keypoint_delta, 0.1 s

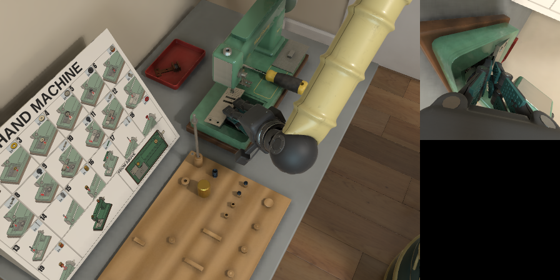R 54 773 618, -40 47 78, -46 -84 27, 6. Base. Camera 840, -1 82 57, 100 1 0

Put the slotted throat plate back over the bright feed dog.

R495500502509511497503505500 B500500500
